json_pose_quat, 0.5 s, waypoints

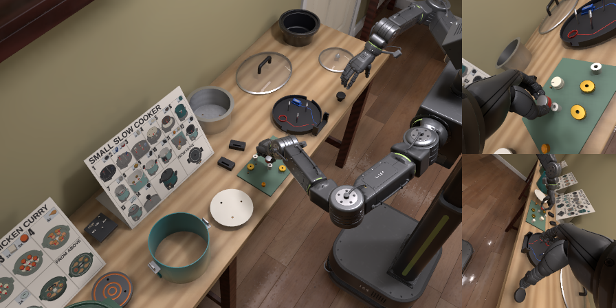R 383 -60 201, 0 0 -100, 34 94 0, 81, tips 13 -10 103, 18 89 104, 3 90 105, -11 90 102, -24 88 86. L 501 339 70, 0 -1 -100, -92 39 0, 19, tips 13 -23 104, 20 -54 105, 5 -54 106, -8 -34 48, -18 -34 43. Base. Camera 28 1213 1399, 36 -48 -80, -81 -59 0
{"right": {"position": [0.383, -0.060, 0.201], "rotation": [0.001, 0.173, 0.985, -0.001], "gripper": 0.081, "thumb": [0.013, -0.010, 0.103], "index": [0.018, 0.089, 0.104], "middle": [0.003, 0.090, 0.105], "ring": [-0.011, 0.090, 0.102], "little": [-0.024, 0.088, 0.086]}, "left": {"position": [0.501, 0.339, 0.070], "rotation": [0.004, 0.553, -0.833, 0.002], "gripper": 0.019, "thumb": [0.013, -0.023, 0.104], "index": [0.020, -0.054, 0.105], "middle": [0.005, -0.054, 0.106], "ring": [-0.008, -0.034, 0.048], "little": [-0.018, -0.034, 0.043]}, "base": [0.000, 0.000, 0.000]}

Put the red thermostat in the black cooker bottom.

{"right": {"position": [0.384, -0.060, 0.201], "rotation": [0.000, 0.173, 0.985, 0.000], "middle": [0.003, 0.089, 0.105]}, "left": {"position": [0.550, 0.212, 0.068], "rotation": [0.002, 0.370, -0.929, 0.003], "gripper": 0.004, "thumb": [0.013, -0.038, 0.099], "index": [0.019, -0.048, 0.103], "middle": [0.005, -0.046, 0.102], "ring": [-0.008, -0.035, 0.047], "little": [-0.018, -0.035, 0.042]}}
